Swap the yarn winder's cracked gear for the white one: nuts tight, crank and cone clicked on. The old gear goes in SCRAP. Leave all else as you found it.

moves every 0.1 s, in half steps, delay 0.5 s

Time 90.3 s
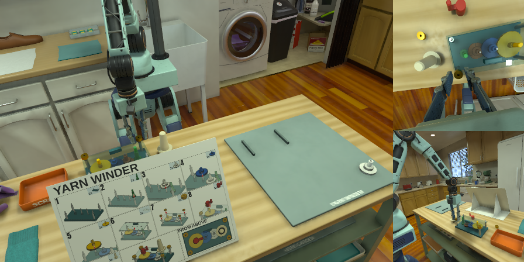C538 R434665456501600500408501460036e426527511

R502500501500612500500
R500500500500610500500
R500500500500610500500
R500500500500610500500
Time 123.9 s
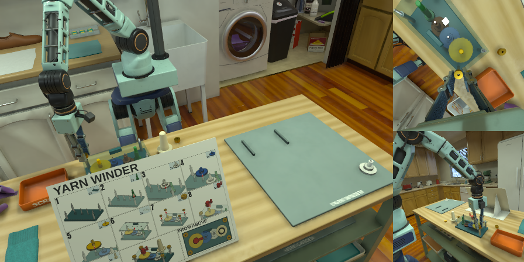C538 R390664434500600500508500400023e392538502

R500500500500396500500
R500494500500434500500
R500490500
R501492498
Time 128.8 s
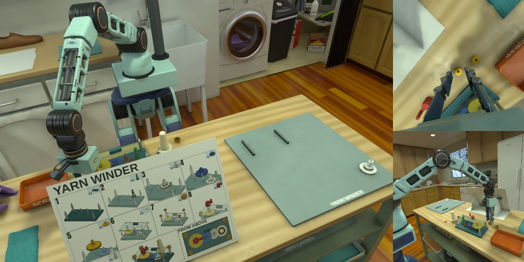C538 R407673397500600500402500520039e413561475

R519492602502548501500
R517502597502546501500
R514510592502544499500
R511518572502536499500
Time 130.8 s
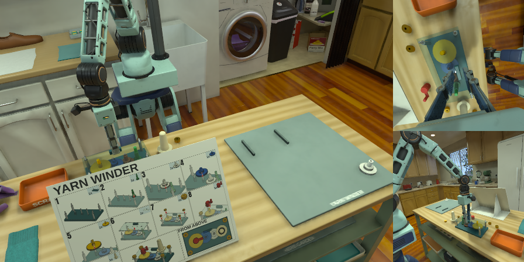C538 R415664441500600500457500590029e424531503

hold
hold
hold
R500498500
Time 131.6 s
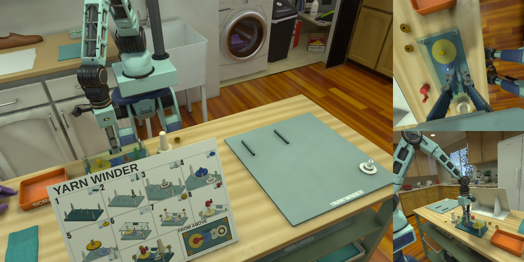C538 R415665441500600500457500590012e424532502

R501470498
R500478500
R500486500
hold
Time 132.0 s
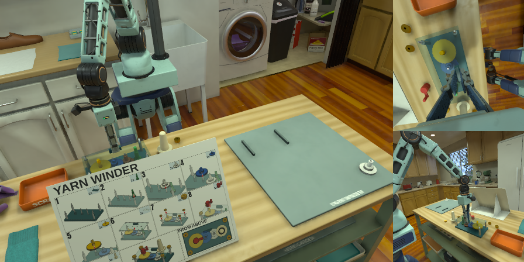C538 R415663441500600500457500590011e424531503

hold
hold
R511480499500490500500
R525460499500478500500
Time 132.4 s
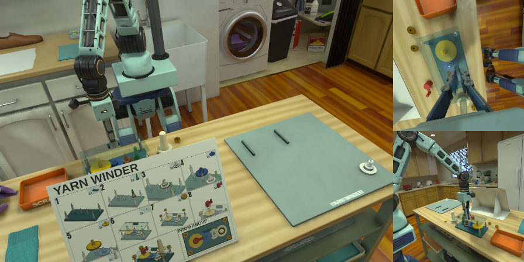C538 R415657441500600500457500590011e424529507

R557456498500466500500
R587468497500456500500
R604482494500454500500
R611492494500452500500
R611498494501452498500
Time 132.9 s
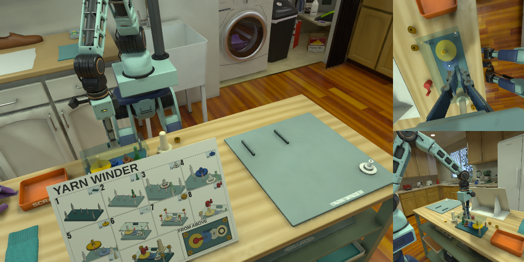C538 R416656441500600500454500589011e424529508

R608498495501452498500
R606498495499452498500
R607500491498452499500
R607506493498452499500e527520473
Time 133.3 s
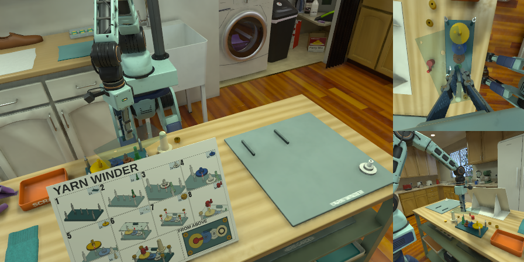C538 R433648440500600500430500571011e428527512

R606514497501452498500
R597534498501452498500
R587558497499452498500
R559580497499454498500
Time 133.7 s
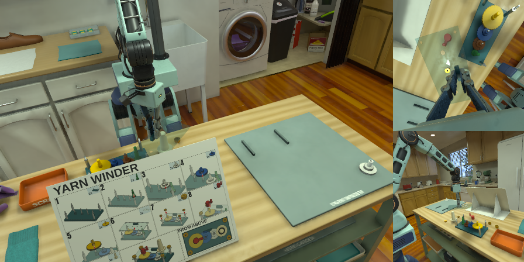C538 R457648439500600500408500540011e435529509

R534590498499456498500
R515588500499470498500
R502574501498488499500
R498552499
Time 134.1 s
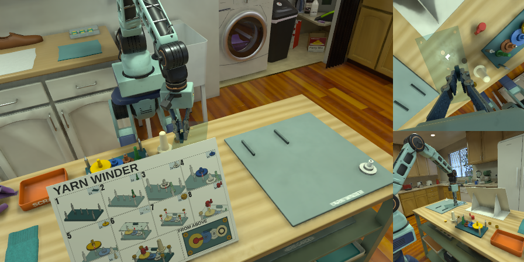C538 R480652438500600501400499504011e442535501

R498534499500500500500
R500514500
hold
hold
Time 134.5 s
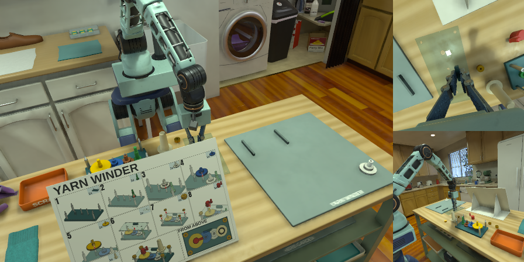C538 R489671437500600500404500474011e448545492

hold
R500500500500500500514
hold
hold
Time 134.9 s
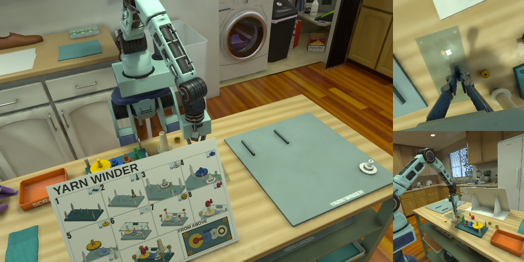C538 R489679437500600500404500473011e450549488

hold
R498498499
R498478499
R494456500501504498509
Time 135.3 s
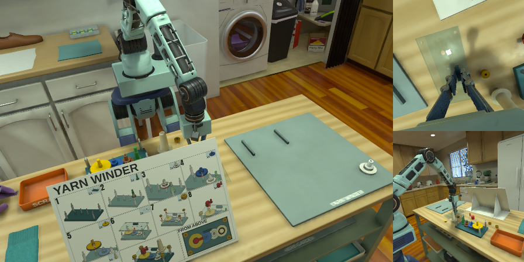C538 R489679437500600500404500473018e450549489

R469442499500518500500
R441440495500536500500
R419450490500544500500
R407468489502546501500
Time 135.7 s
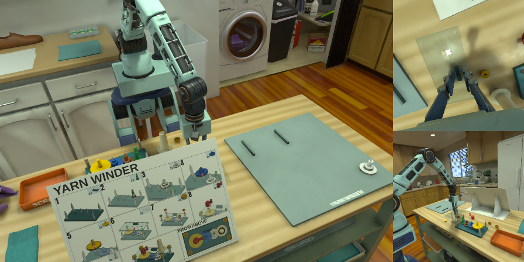C538 R489678437500600500404500473026e450549489

R401480489502546501500
R397482489500546500500
R399482490500544500500
R400484486502544501500
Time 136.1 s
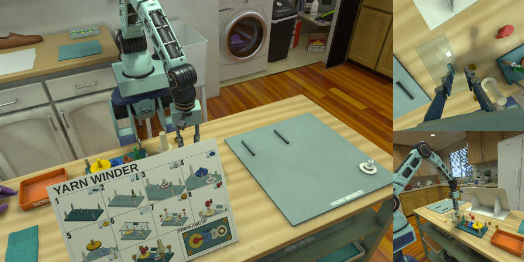C538 R480666436501600499400501491035e445541494

R398486486502544501500
R397484488499544502500
R403484489499544502500
R405486488500544500500e467498498
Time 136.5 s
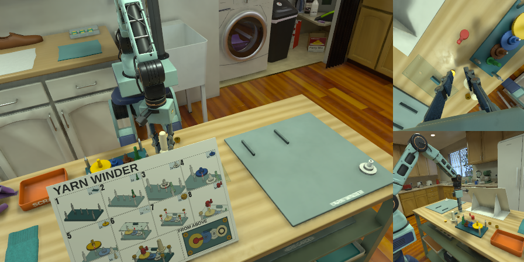C538 R458661434501600499403501525035e437536499

R400488486502546501500e465500498
R399488490499546502500
R407496490499542502500
R415504491500538500500
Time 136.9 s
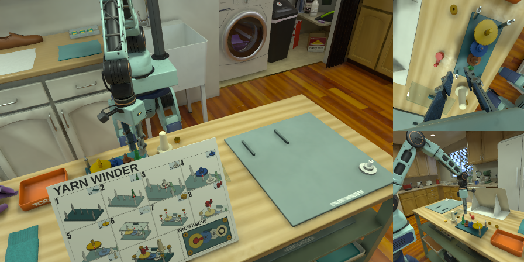C538 R436658431501600499417501556035e430533500

R444518493500526500500
R471524498499516502500
R492518500
R498510499
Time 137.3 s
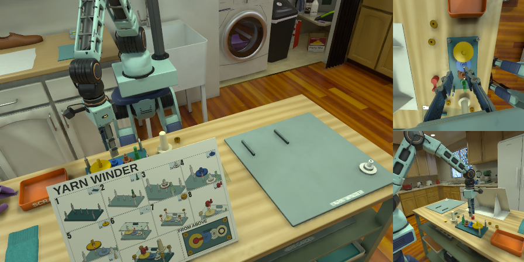C538 R414655429500600499441501581035e423533500

hold
hold
R502500501
hold
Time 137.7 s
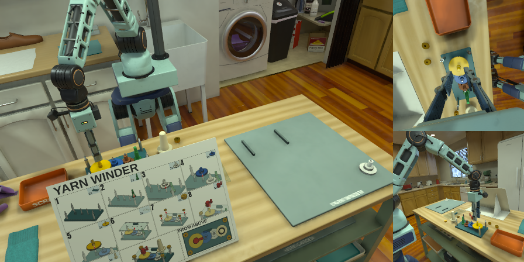C538 R404659428500600500457501590035e419536497

R500502500
R500514500
R498528499
R498536501
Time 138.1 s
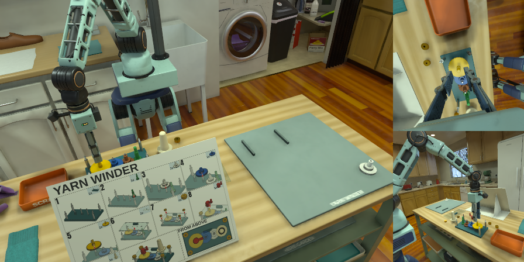C538 R404659428500600499456500590035e419536497

R498536501
R499530502
R500522500
hold
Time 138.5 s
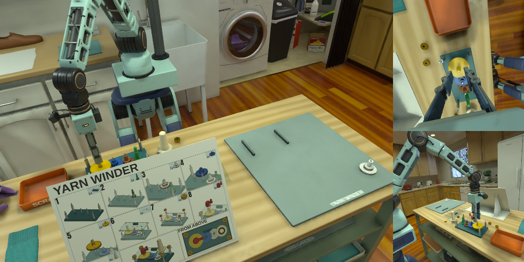C538 R404661428500600499456500590035e419536496

hold
hold
R500500500500500500474
hold
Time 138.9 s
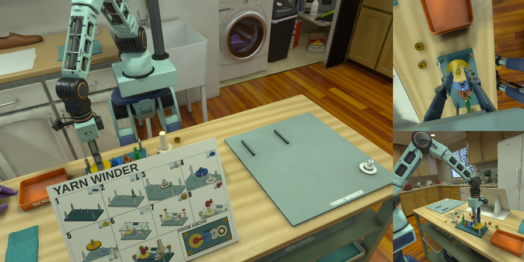C538 R403669428500600500456500590035e419539492

hold
hold
hold
hold
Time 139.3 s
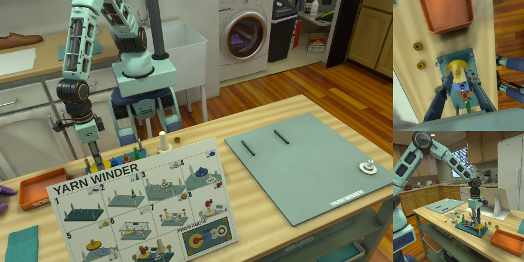C538 R403669428500600499456500590035e419540492

hold
hold
R500492500
R498476499
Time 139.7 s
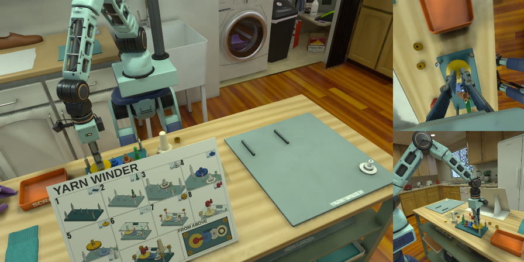C538 R403669428500600500456500590014e419540492

R498466499
R498470499
R500480500
hold
hold
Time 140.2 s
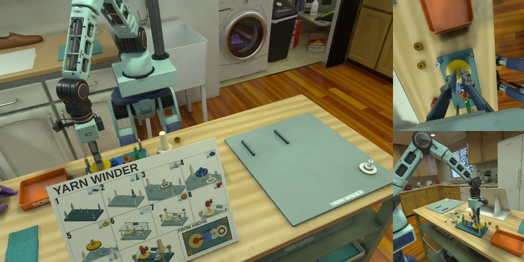C538 R403668428500600499456500590014e419540492

hold
hold
R503482497
R510470488
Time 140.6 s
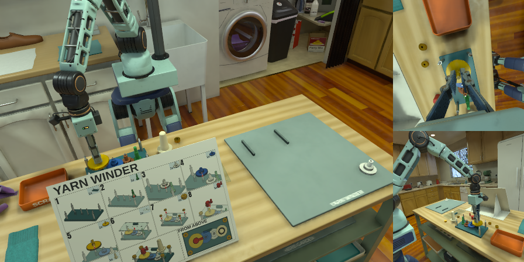C538 R403663428500600499456501590014e419537495

R529484467
R548510444
R558530432
R558538432
R555542435
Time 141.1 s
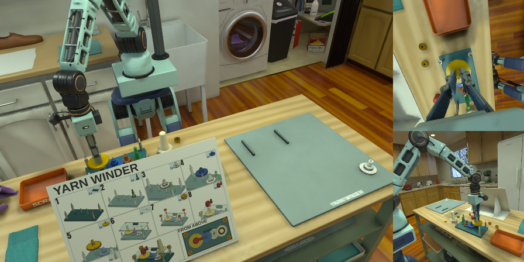C538 R403661428500600499456500590014e419537496

R552546439
R539548453
R525546472
R512536489
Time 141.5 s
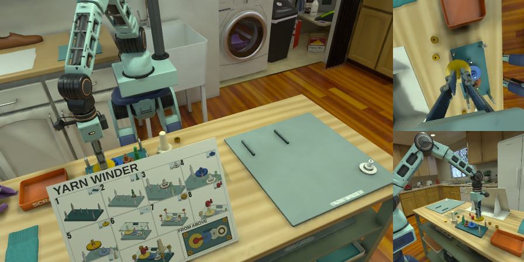C538 R413662417500600500456499590014e423542489

R503526497
R500512500
hold
hold
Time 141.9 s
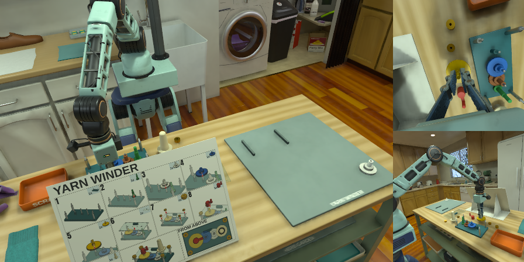C538 R423672405500600501456499590014e428555478

hold
R500502500500500500514
hold
R500500500
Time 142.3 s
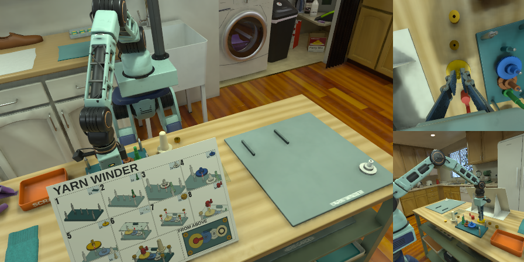C538 R425678403500600500456500590014e429558476

hold
R500496500
R500480500
R498458501
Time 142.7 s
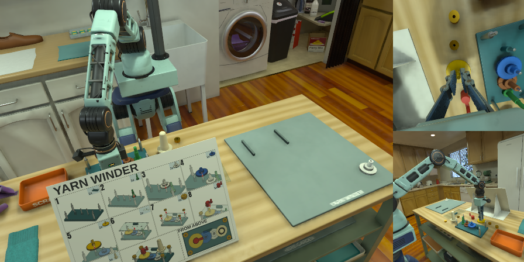C538 R425678403500600499456501590016e429558476

R496430505
R495412517500500500506
R486428546
R476454572
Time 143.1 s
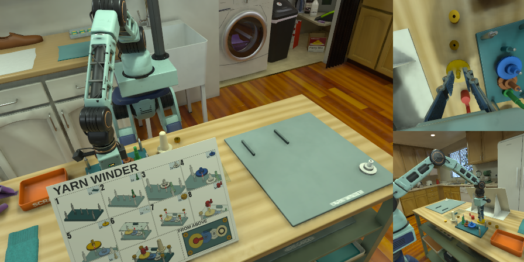C538 R425678403500600499456501590028e429558476

R469476589
R468490591
R468502584e479460548
R472510573
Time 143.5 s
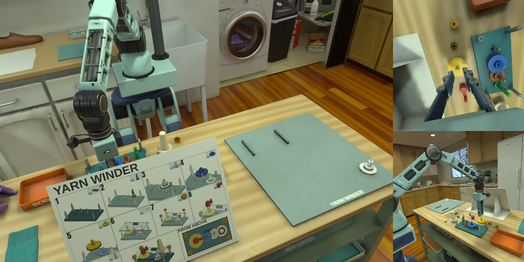C538 R424664405500600499456501590029e429550482

R482518547
R491522522
R498518508
R500510500
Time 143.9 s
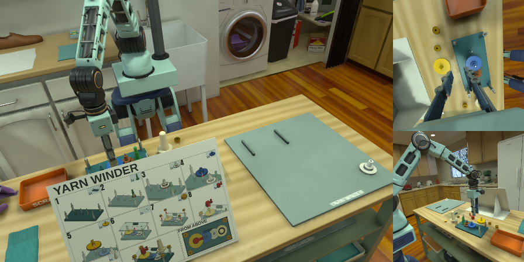C538 R418657423500600498456501590034e426537495

hold
R500502500
hold
hold
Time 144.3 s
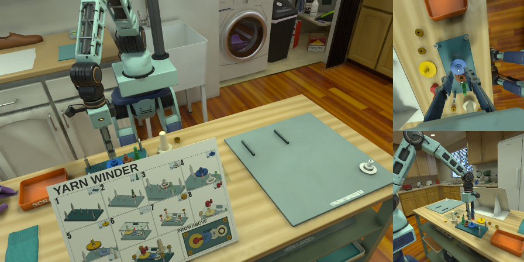C538 R414661434500600499456501590034e424533500

R500518500
R501536498
R502538499
R502528501
R500514500500500500500
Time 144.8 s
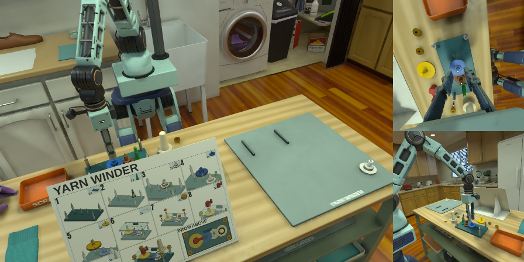C538 R414662434500600499456501590034e424534499

R500504500
R500500500
R500500500500500500474
R500500500
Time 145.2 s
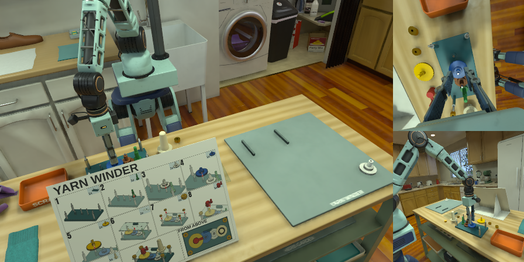C538 R414668434500600500456500590034e424536496

hold
hold
hold
hold
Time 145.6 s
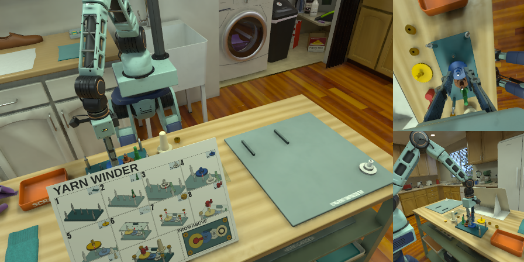C538 R414670434500600500456500590034e424537495

hold
hold
R500498500
R500484500
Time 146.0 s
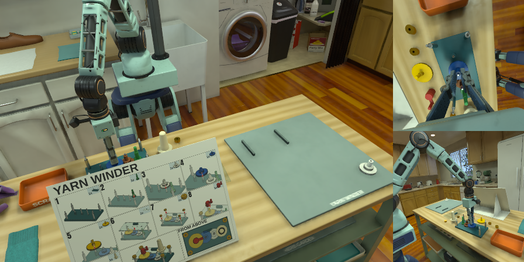C538 R414670434500600500456500590013e424537495

R500470500
R500458500
R502452501
R502458501
R500470500
hold
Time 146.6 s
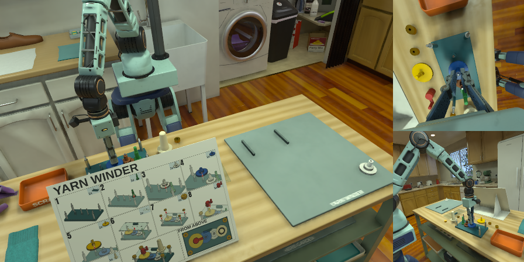C538 R414668434500600500456500590013e424537496

R500496500
hold
hold
R518490495
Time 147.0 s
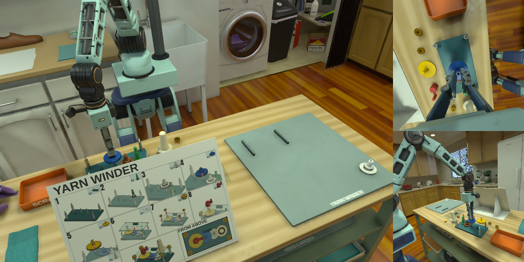C538 R414659434500600500456500590013e424533501

R540480491
R571478486
R594486480
R603494477
